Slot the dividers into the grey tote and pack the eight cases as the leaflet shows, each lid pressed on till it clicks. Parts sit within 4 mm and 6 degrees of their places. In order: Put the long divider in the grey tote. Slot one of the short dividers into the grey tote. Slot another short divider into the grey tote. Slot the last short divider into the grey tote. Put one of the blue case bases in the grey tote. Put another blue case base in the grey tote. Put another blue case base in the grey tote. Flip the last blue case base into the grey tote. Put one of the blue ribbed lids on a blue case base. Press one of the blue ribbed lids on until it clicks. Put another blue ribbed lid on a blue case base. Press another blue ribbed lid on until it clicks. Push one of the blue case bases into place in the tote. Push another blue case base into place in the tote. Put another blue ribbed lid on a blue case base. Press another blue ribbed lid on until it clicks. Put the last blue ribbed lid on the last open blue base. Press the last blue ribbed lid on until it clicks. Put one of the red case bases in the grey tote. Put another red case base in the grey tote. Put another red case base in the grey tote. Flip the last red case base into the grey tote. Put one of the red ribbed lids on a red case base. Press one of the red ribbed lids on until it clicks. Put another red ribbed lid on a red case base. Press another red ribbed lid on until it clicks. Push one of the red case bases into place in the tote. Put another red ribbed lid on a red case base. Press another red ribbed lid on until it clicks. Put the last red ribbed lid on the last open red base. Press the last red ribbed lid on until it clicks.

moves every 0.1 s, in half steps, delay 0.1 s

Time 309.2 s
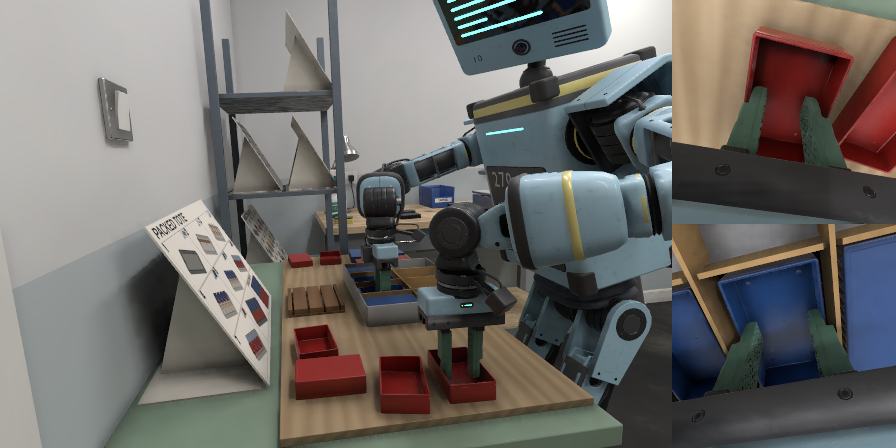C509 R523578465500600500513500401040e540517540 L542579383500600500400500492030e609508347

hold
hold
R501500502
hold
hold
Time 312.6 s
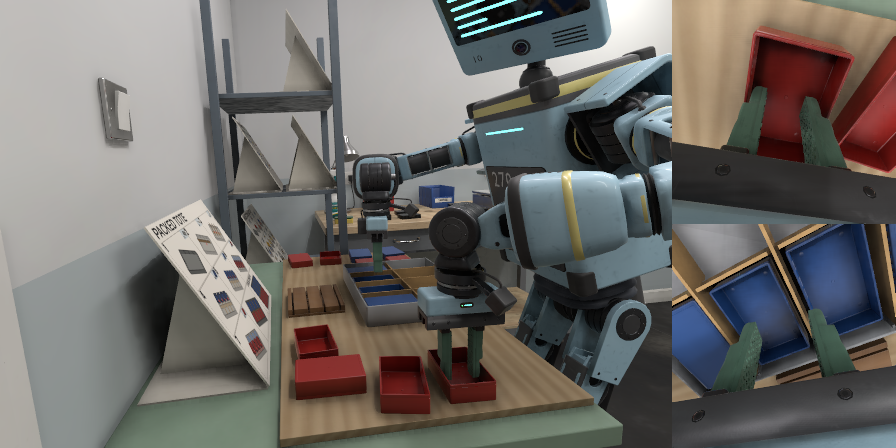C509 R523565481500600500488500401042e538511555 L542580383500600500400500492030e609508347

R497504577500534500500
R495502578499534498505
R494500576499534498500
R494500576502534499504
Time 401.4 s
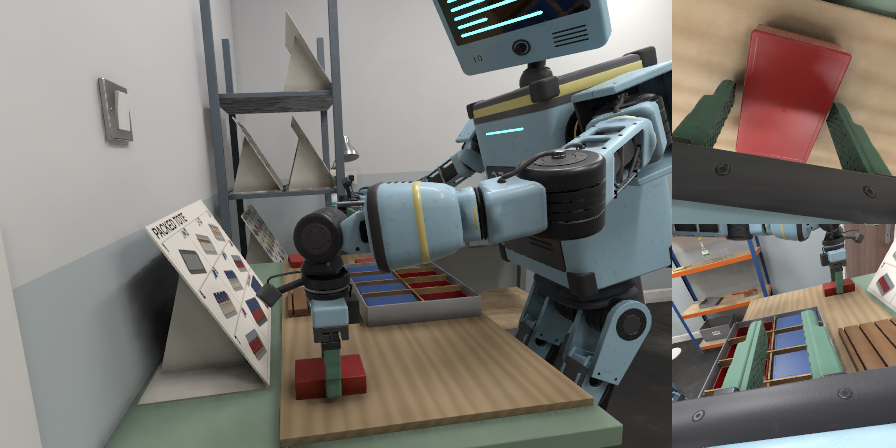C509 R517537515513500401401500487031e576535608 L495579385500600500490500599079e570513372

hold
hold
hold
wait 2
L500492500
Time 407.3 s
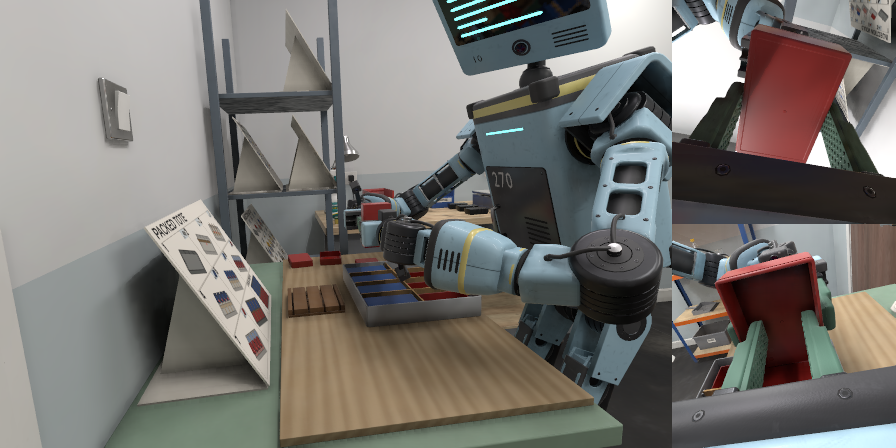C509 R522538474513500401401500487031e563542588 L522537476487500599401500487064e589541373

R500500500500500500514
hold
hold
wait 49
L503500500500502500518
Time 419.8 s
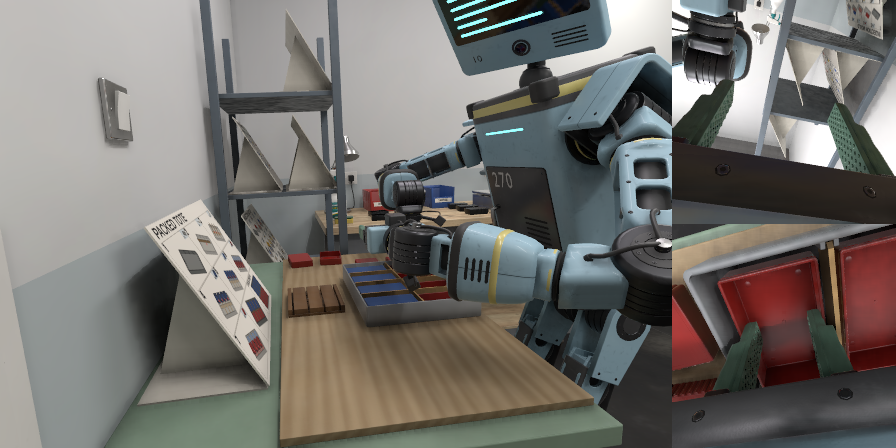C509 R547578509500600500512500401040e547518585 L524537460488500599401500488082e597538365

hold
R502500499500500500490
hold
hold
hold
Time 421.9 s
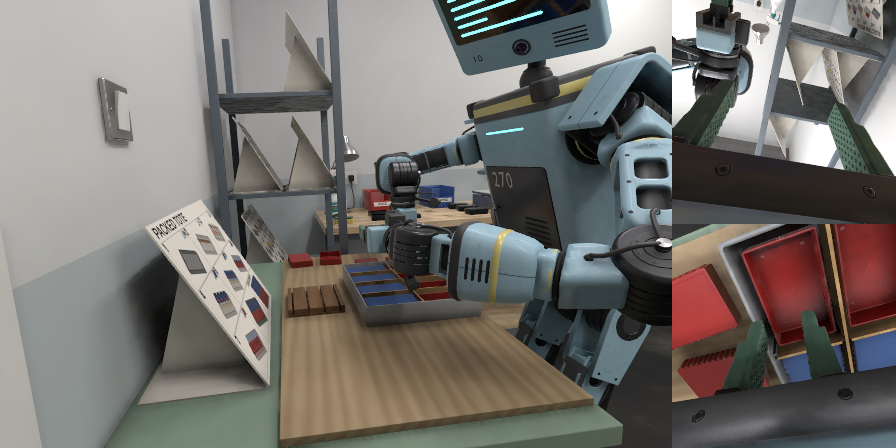C509 R543565513500600500501500400030e547510590 L524537460488500599401500488082e597538365

R460504544500534500500
R459504542500534500500
R459502539500534500504
R459500539500534500500
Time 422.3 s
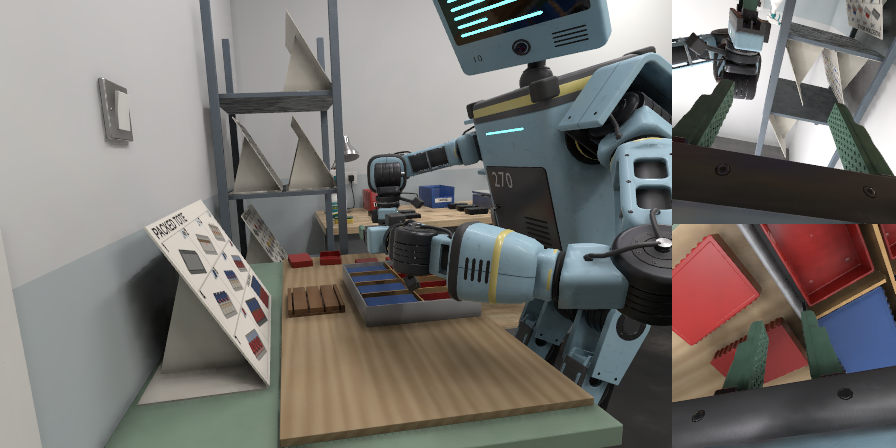C509 R534566522500600500475500403030e551510597 L524537460488500599401500488082e597538365

R458502541500534500497
R461502541500534500500
R462500543500534500500
R462502540501534502500
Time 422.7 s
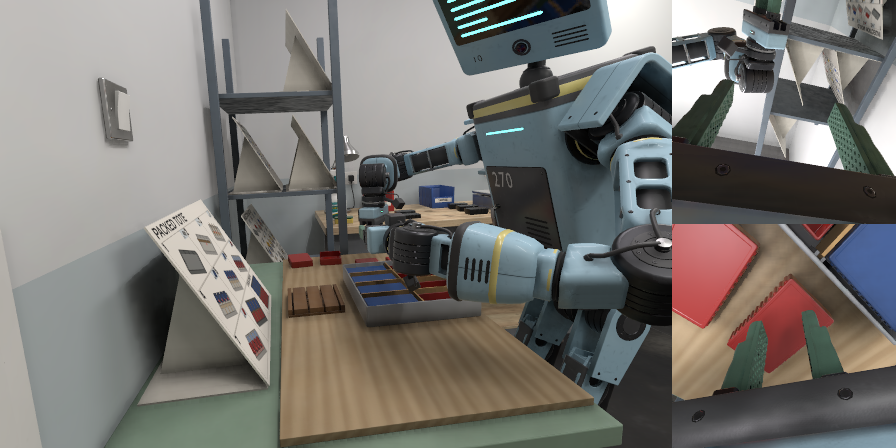C509 R524566532500600500448500415031e556509603 L524537460488500599401500488082e597538365

R462504540501534502500
R461502541500534500500
R461502541500534500504
R458502541500534500500
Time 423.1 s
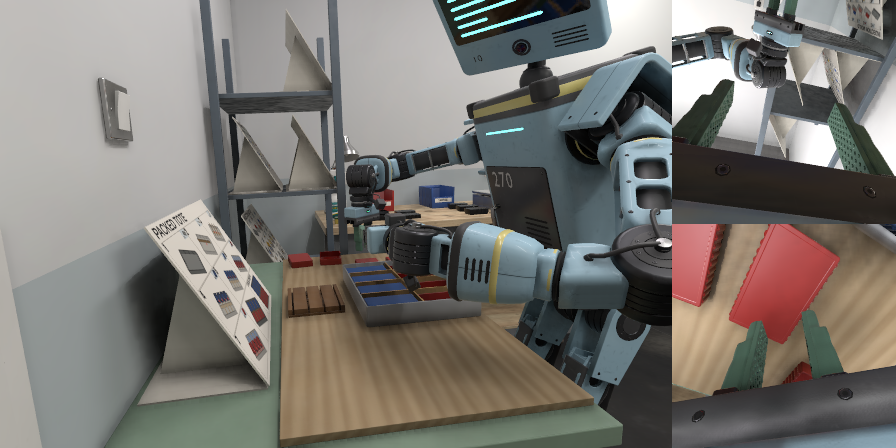C509 R517567540500600500430500429031e558508605 L524537460488500599401500488082e597538365

R458502541500534500500
R461502541500534500497
R462504540500534500500
R461504541501534502500
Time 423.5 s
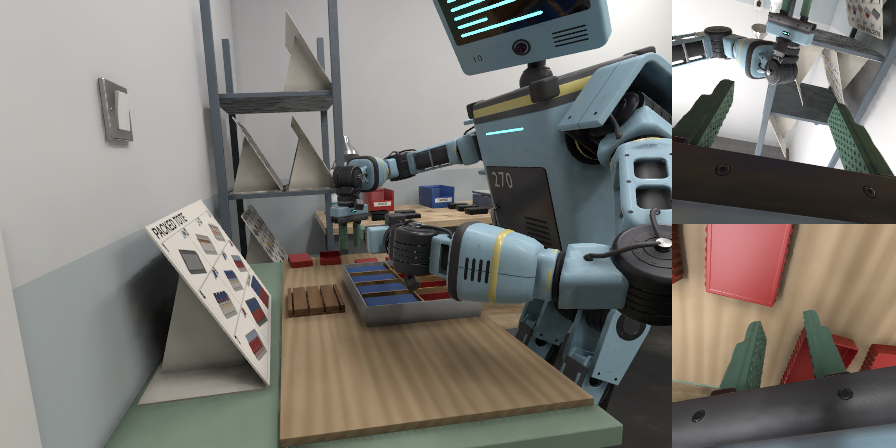C509 R508567549501600500414500449032e559508607 L524537460488500599401500488082e597538365

R461504541501534502500
R462502543500534500500
R463502541500534500500
R464508539500534500505
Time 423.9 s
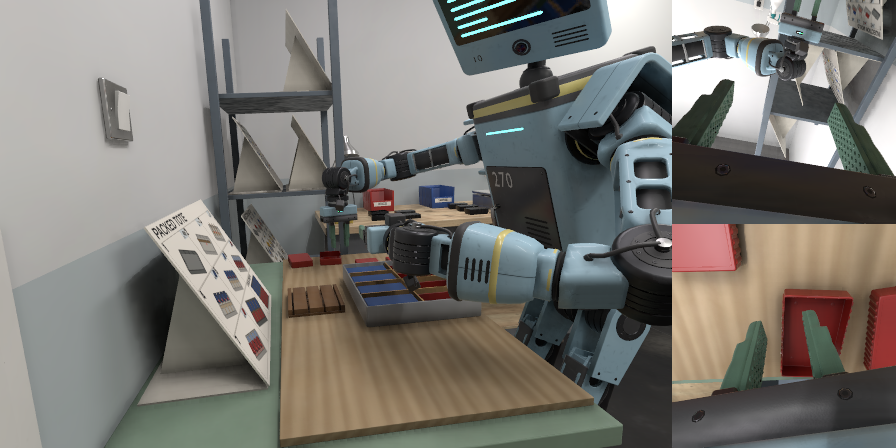C509 R499568560501600500403501477032e559508607 L524537460488500599401500488082e597538365

R466516535500530500500
R478528524501520502497
R488538511501508502500
R497540502
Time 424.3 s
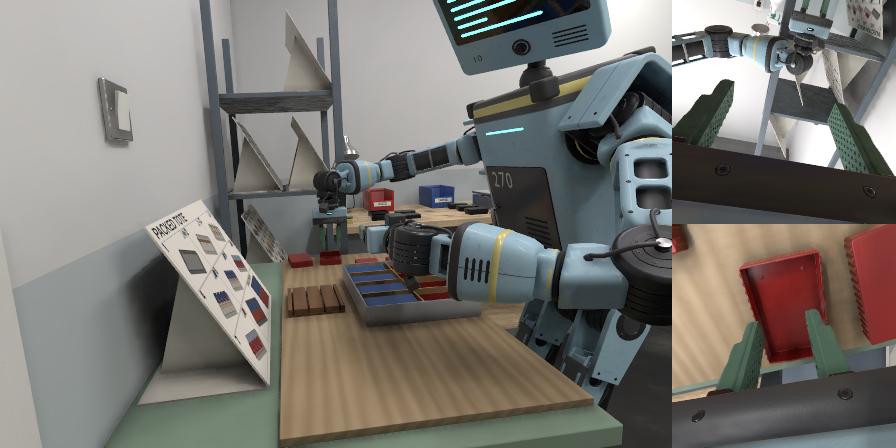C509 R493572566500600500400500495034e558509606 L524537460488500599401500488082e597538365

R498534501
R500524500e499502498
R500516500
R500506500500502500500
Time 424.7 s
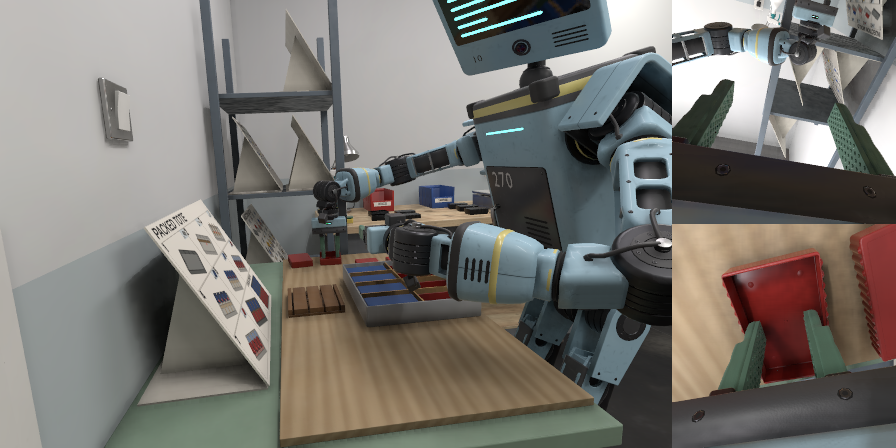C509 R493579566500600500400500495035e558512605 L524537460488500599401500488082e597538365

R500502500
hold
hold
R500500500500500500514
hold
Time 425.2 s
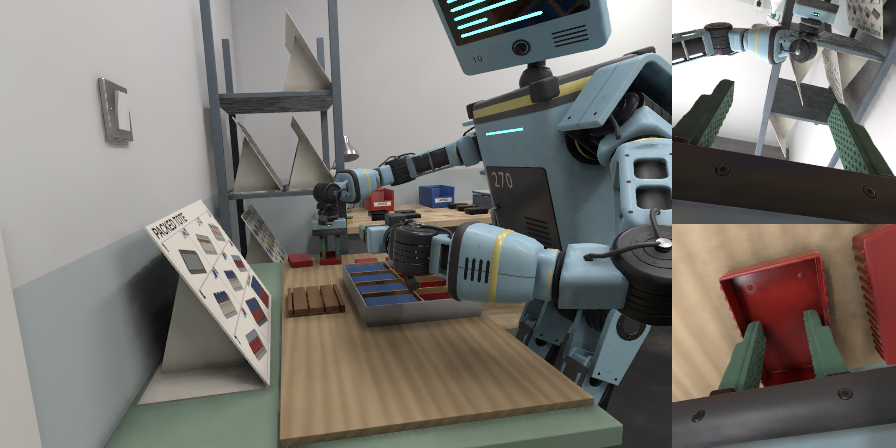C509 R493580566500600500400500496035e558512604 L524537460488500599401500488082e597538365

hold
hold
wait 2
R498490501
R498480501
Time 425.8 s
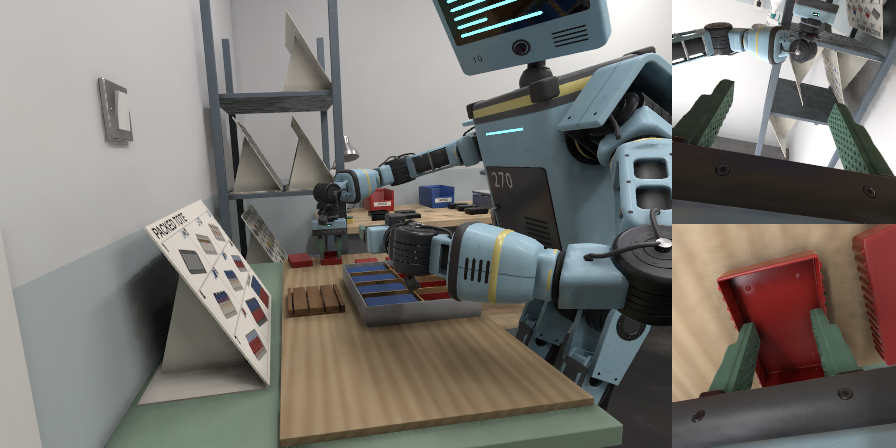C509 R493580566501600500400501496045e558511605 L524537460488500599401500488082e597538365

R498466501
R502456499
R504450495497500500500
R505450486494498499500
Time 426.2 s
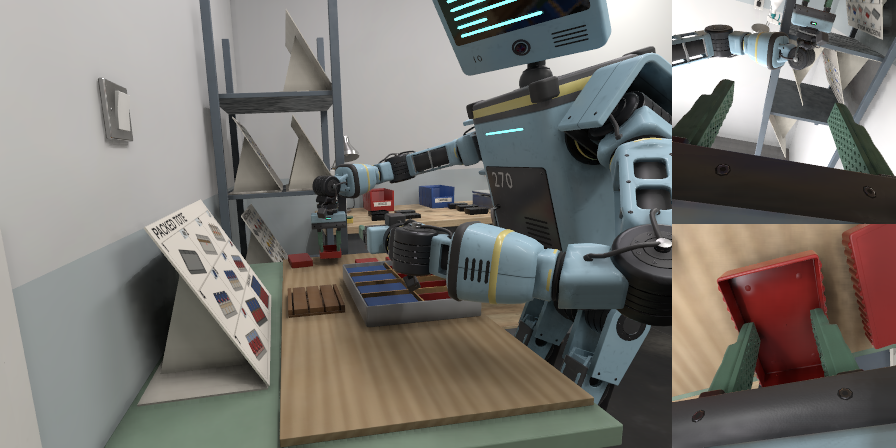C509 R493572566500600500400500496045e558508606 L524537460488500599401500488082e597538365

R510458466484498499500
R518466443473500497500
R521474430468500496500
R523480426468498496500
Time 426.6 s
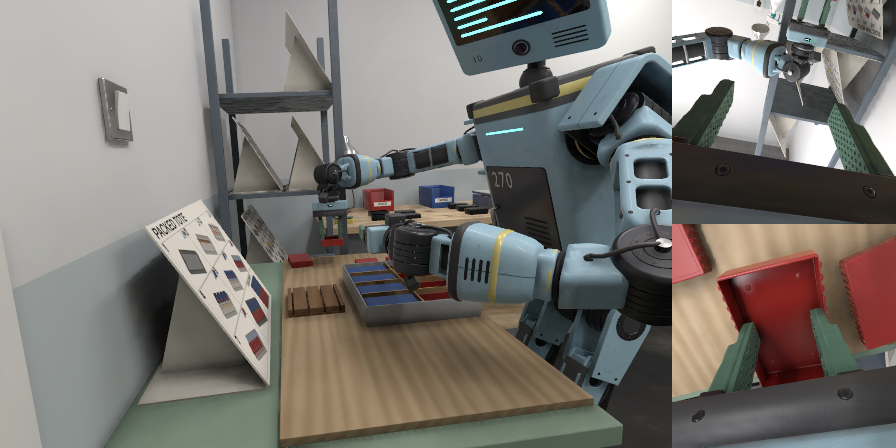C509 R495564559501599488400501496045e559507607 L524537460488500599401500488082e597538365

R525486425468498496500
R523486426466498498500
R524484428465498496500
R524480428465498496500
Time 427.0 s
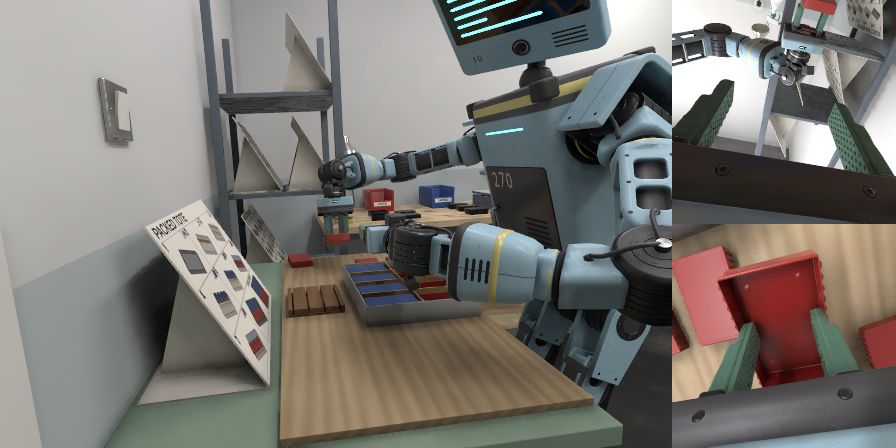C509 R500560543503593464400501494045e560510608 L524537460488500599401500488082e597538365

R521480427466498498500
R521480427466498498500
R521478427465500496500e503518498
R521478427465500496500e504518495
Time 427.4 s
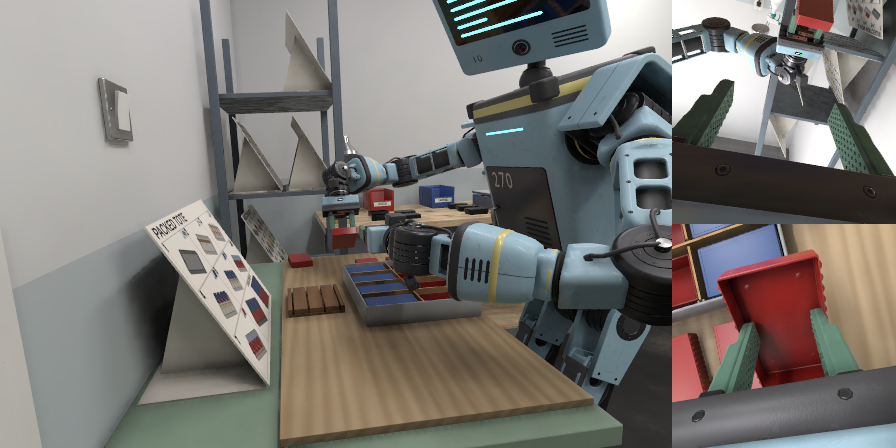C509 R504556527506581442400502492045e561514607 L524537460488500599401500488082e597538365

R523478429466498498500
R523476429466498498500
R522480432465498496500
R522476432465498496500
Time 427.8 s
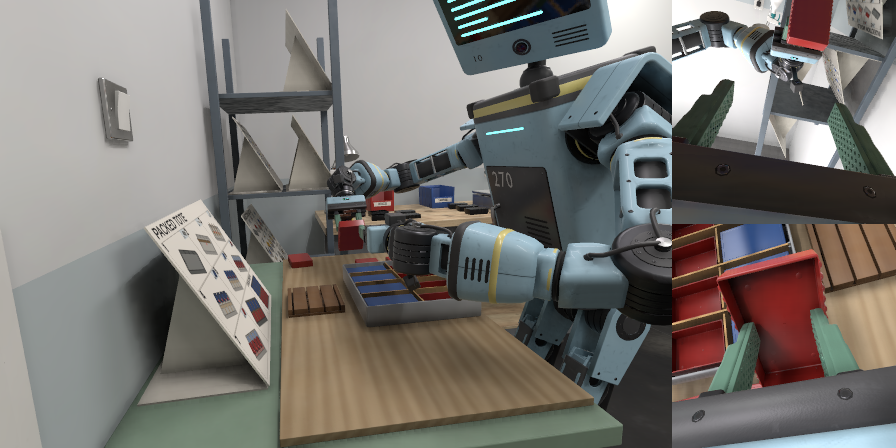C509 R509551511508563423400502491045e561519605 L524537460488500599401500488082e597538366

R524474431466498498500 L500498503
R525474432466500498500 L499498506
R525476432466500498500 L498500511
R523478434466498498500 L499502516
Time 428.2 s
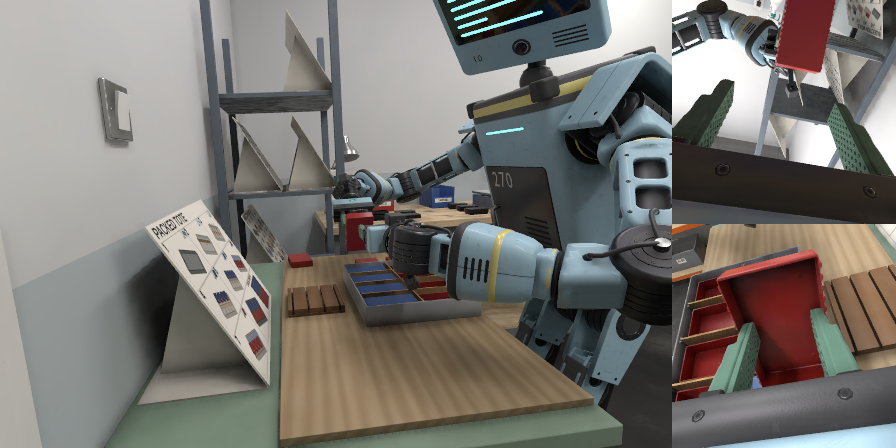C509 R514545496510541409401502489045e562528601 L524537461488500599401500488082e596538366

R523478434465498496500 L497502517
R522478435465498496500 L497500517
R520478439469498498500 L499500516
R519478444473500497500 L499498516
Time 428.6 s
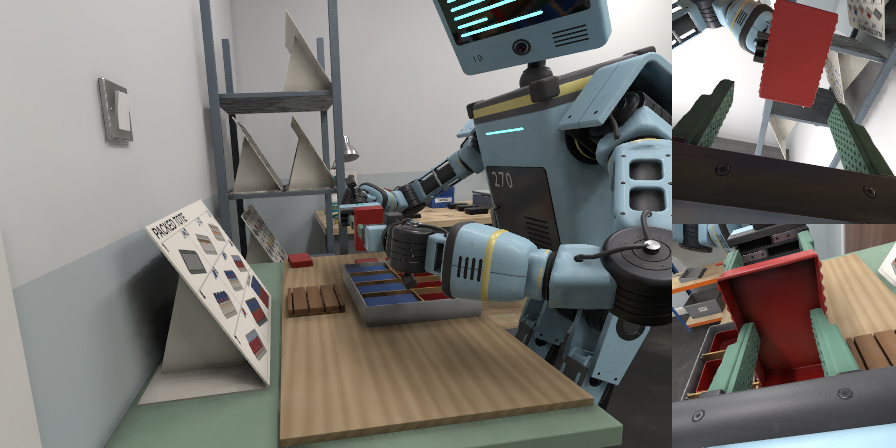C509 R519540481513516402401501487045e563539592 L523537464488500599401500488082e595539367

R514484458480500497500 L498498511
R510492476487500499500 L498500507
R505496489493500500500
hold
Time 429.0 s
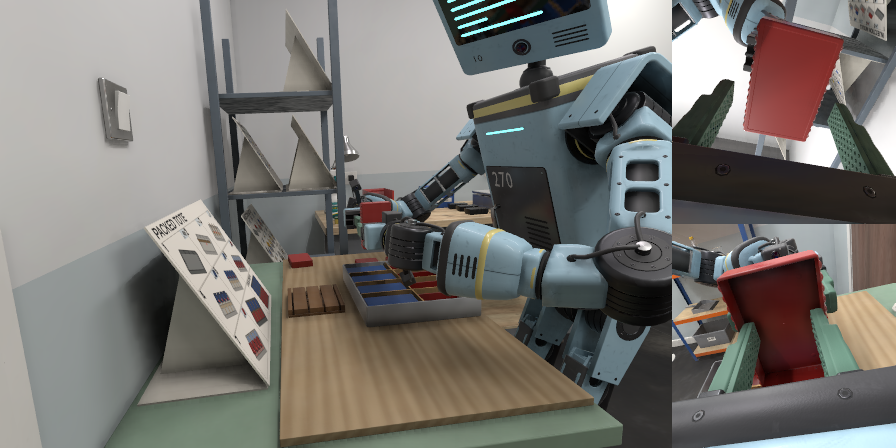C509 R522537472513500401401500487045e565546584 L523537467488500599401500488082e593540369

hold
hold
R500500500
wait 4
L500500503
L500500507
L500500510
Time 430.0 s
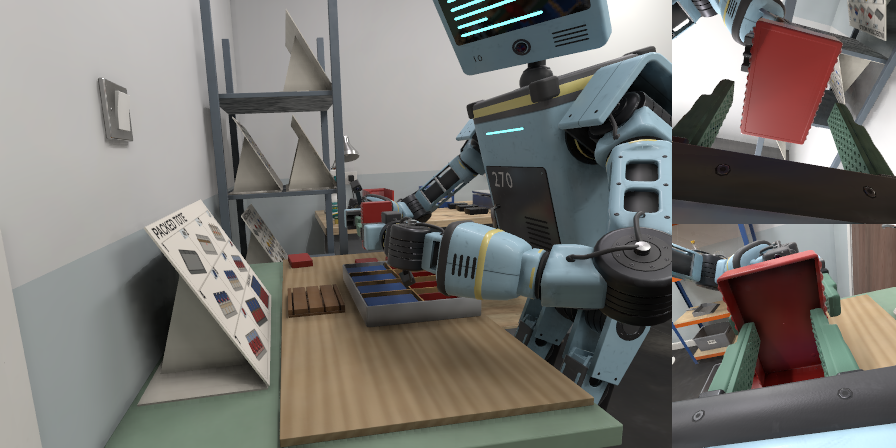C509 R522537471513500401401500487045e565546584 L523537467488500599401500488082e593540369

L499500513
L499500513
L498500511
L499500508
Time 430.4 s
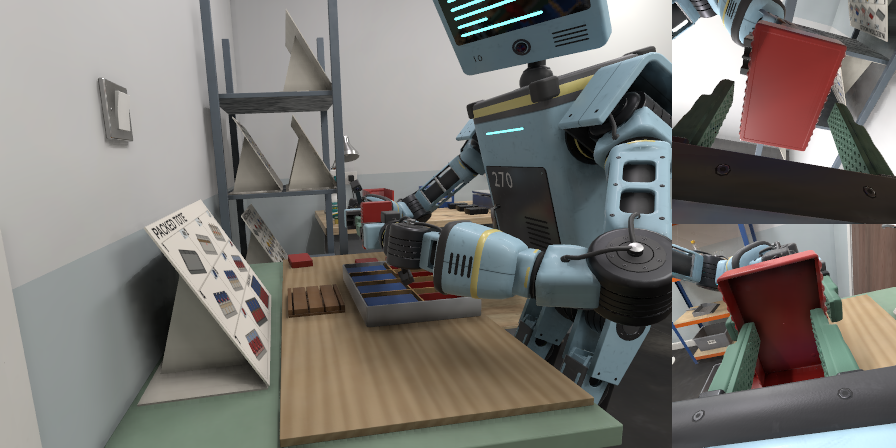C509 R522537471513500401401500487045e565546584 L523537470488500599401500488082e592540370

L499502506
hold
hold
L500500500
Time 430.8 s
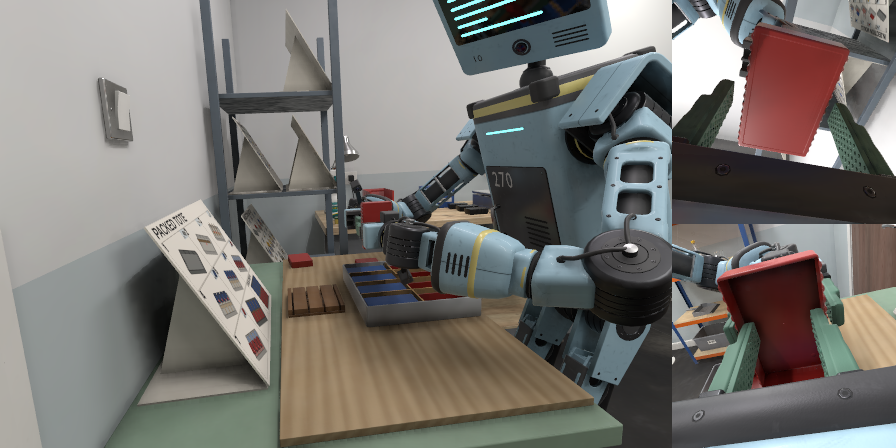C509 R522537471513500401401500487045e565546584 L523537471488500599401500488082e592541371

hold
L500500500500500500480
hold
hold
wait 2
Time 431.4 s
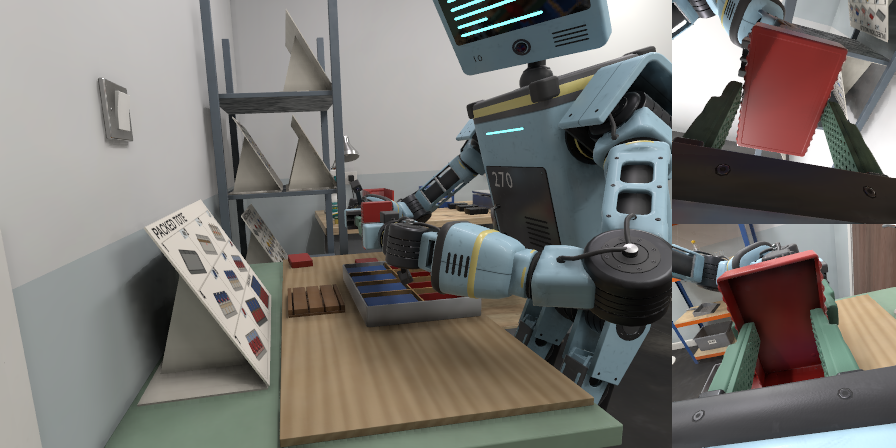C509 R523537472513500401401500487045e565546584 L522537471487500599401500487069e592541371

L501500502500500500492
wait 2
R497500500500502500490
hold
R500500500500500500495
hold
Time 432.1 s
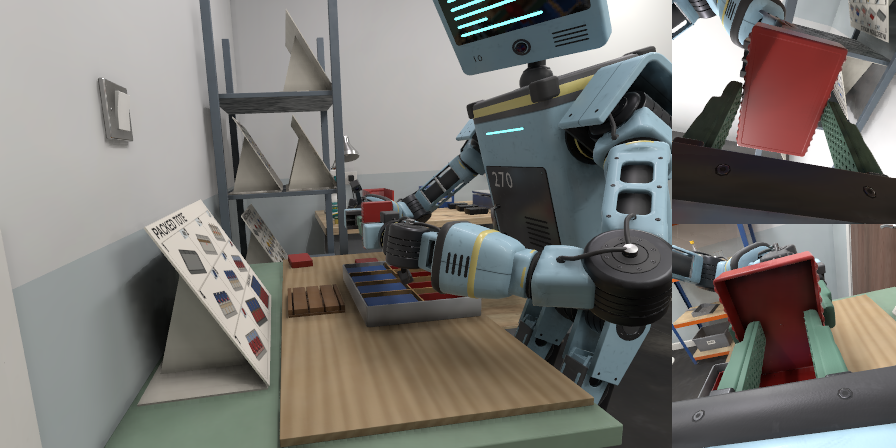C509 R522537472513500401401500487035e565546584 L523537471488500599401500488069e592541371

hold
hold
R500500507 L503498483498500501500
R500500517 L508500470497502502500
R498500528 L513504473490510507500
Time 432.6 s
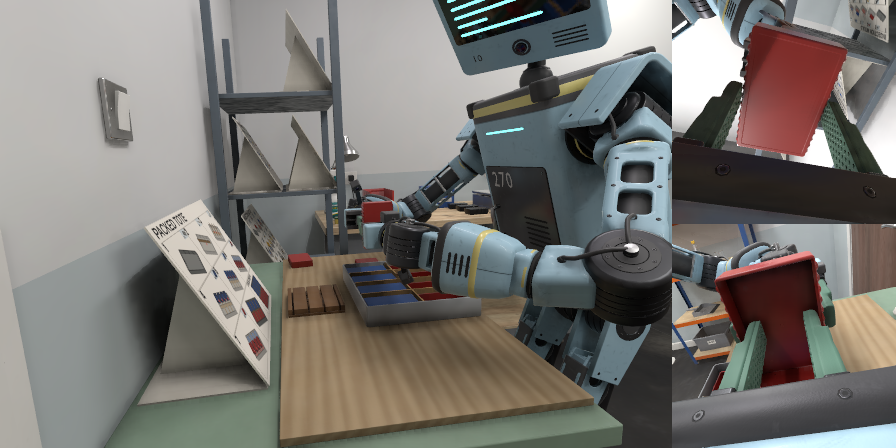C509 R522537472513500401401500487034e565546584 L523537470488500599401500488069e592540370

R495504538503500500504 L518508484484516512500
R496510545513500501500 L519508491479520515500
R497516547524500502504e494458549 L521510495477522516500
R499520543530500503500e490450547 L521512495476522515500
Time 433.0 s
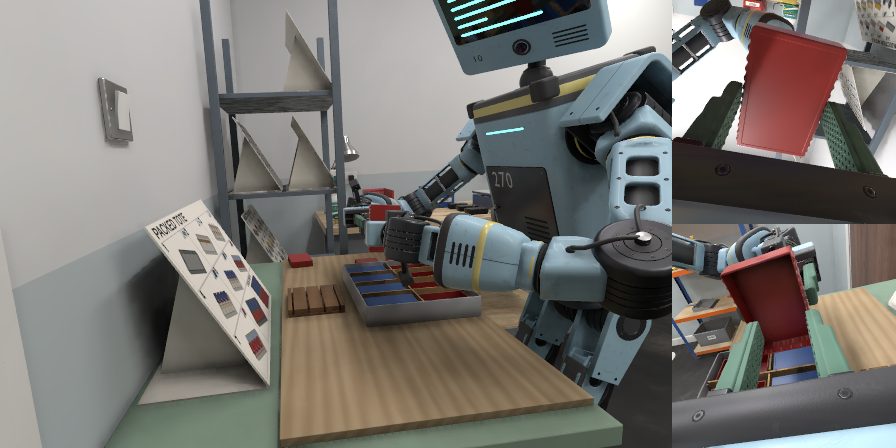C509 R522538480513504401401500487038e567544590 L526539465497511599400491498069e591536367

R499524540532500504504e491450541 L522514494476520515500
R500524537532500504500 L521510492477520516500
R499526536534500505504 L521512492477522516500
R500524537534500505500 L520512493476522515500
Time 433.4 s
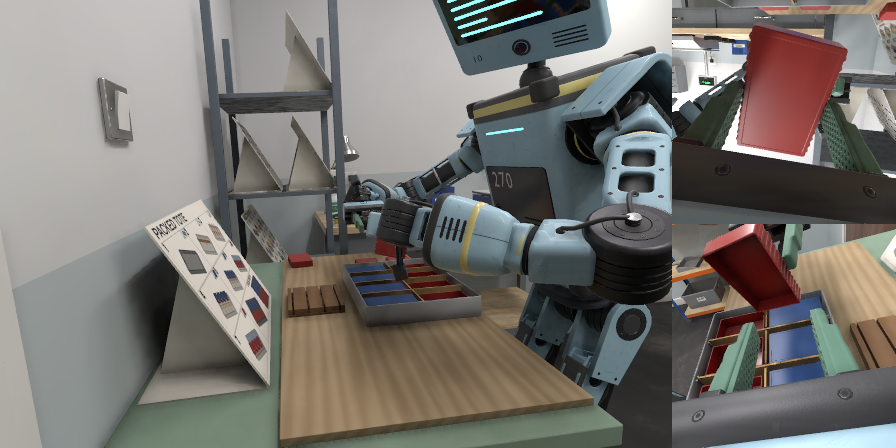C509 R522542489512527404401501488045e565533600 L531541464510528595403480516069e588531366

R498522538532500504504 L518512494478522514500
R498522541532500504500 L519512491479520515500
R498522541534500505504 L520512490477520516500
R499522540535500504500 L520510490477522516500e482472499
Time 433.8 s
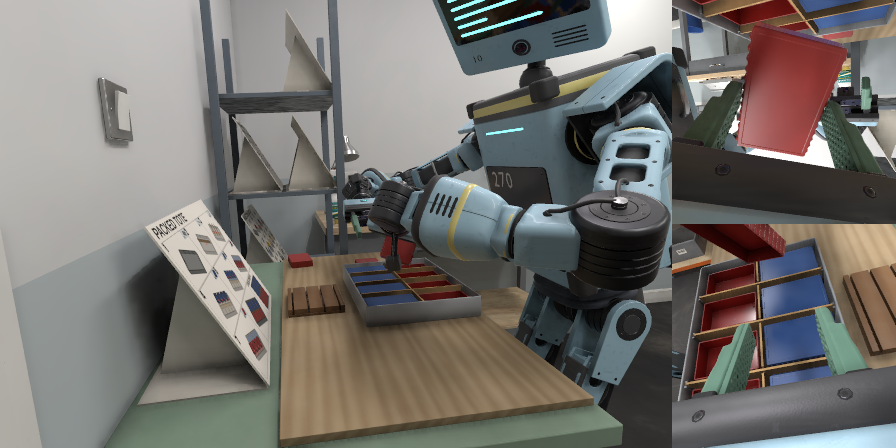C509 R521548497511550414401501488053e563525604 L535544462521545587410473535069e584526366

R501524542534500502504 L519510491476522515500
R501522542532502504500 L516510491476520515500
R501520542532500504504 L517510493479520515500
R501522542532500504500 L517510493479522515500
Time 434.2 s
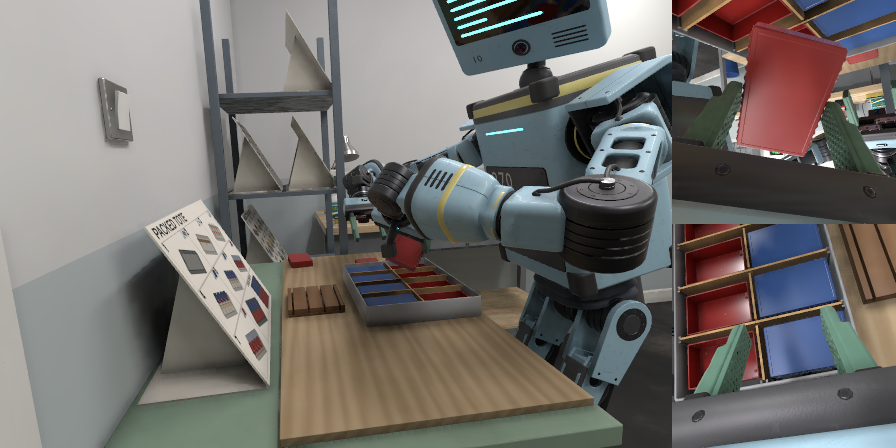C509 R521553506509570429401501489061e562518607 L539546460527563573421471554069e580521366

R501522542534500505504 L517512490477522516500
R499520543534500505500 L515510489477520516500
R499520546534502502504 L516508488477520516500
R500520544534502502500 L516510488476520515500
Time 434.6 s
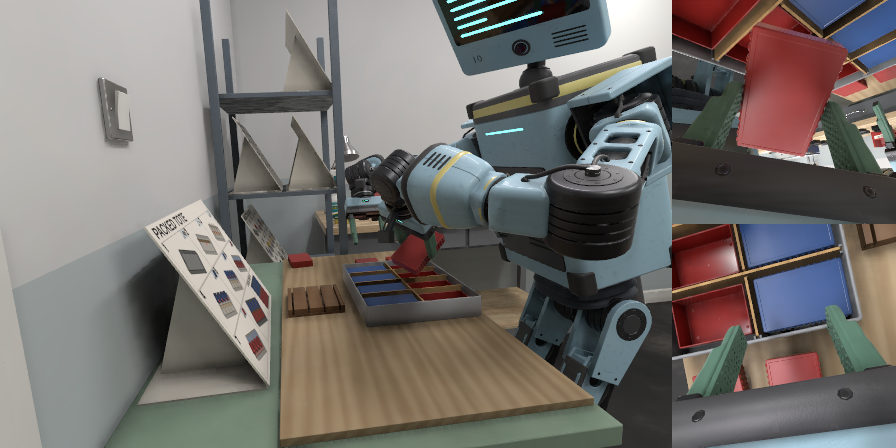C509 R522557516506586449401500489069e561514608 L543549458529577557435472570069e576517368

R499518543534500505504e489478495 L516510488476522515500
R499518543534500505500 L515508489477522516500
R499518543532500504504 L515508489479520515500
R500518544534500502500 L515508489478520514500
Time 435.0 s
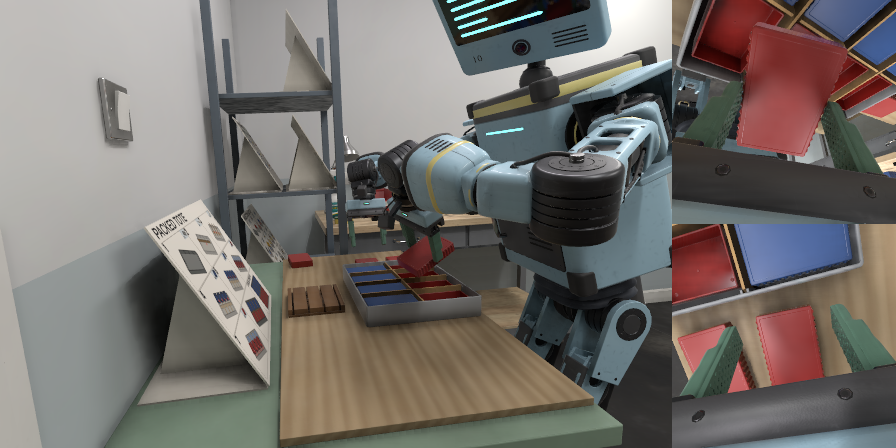C509 R521561526503596472400500490077e559509607 L546551456526589538450479584069e573514370

R499518543532500504500 L515508489476522515500
R500526534527500503500 L513506488477522516500
R500536524520500503500 L513508488477520516500
R501538514511500502500 L513508488477520516500
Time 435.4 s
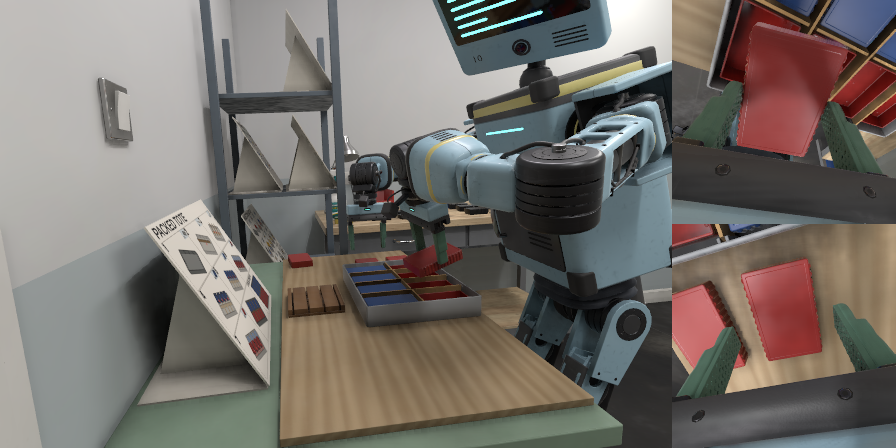C509 R521566534501600495400500490081e557509605 L549552453520596519466489594069e569511373

R501534504504500499505 L513510488479520515500
R500524500 L513516488479520515500
R499516498 L513526488478520514500
R500508500498500501497 L513540491486512508500
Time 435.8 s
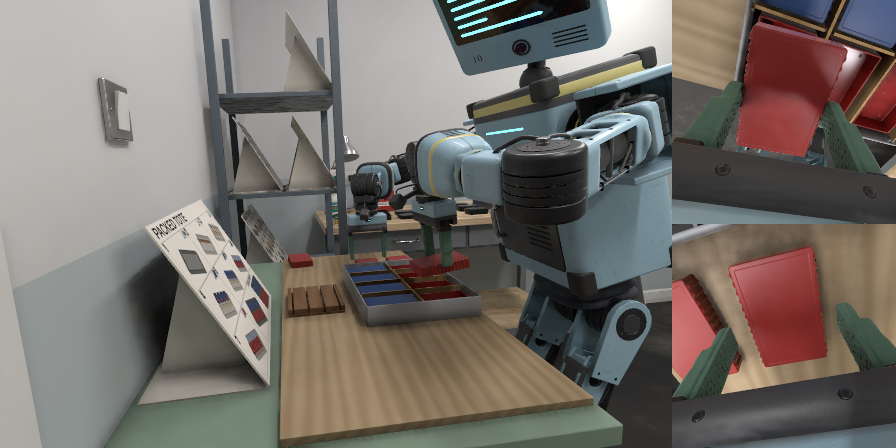C509 R521573536501600500400501490086e557511604 L552555450509600500482501598069e566509376

L508550494495504504500
L503544498
L500530500
L501520502
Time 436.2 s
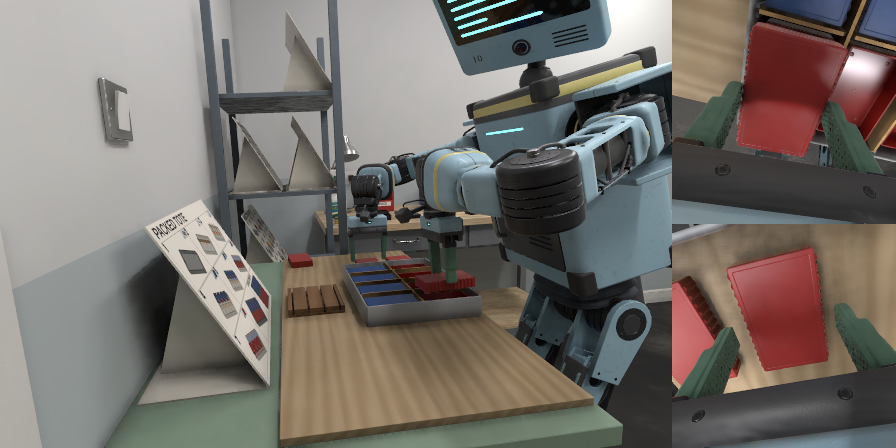C509 R522574536500600499400500490083e557512604 L554564449505600493487507599069e566513377

L500514503
L498508501
L500506500
hold
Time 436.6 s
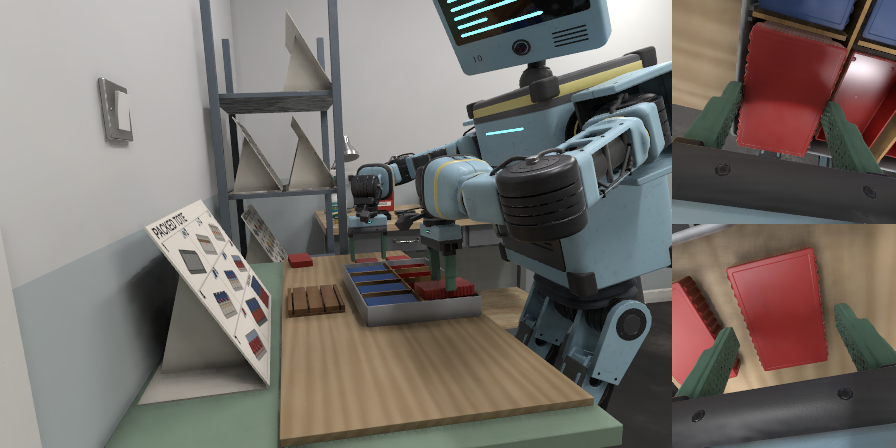C509 R521574536500600499400500490083e557512604 L554568449505600493487507599069e567515377

hold
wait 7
L500502500
hold
L498502501
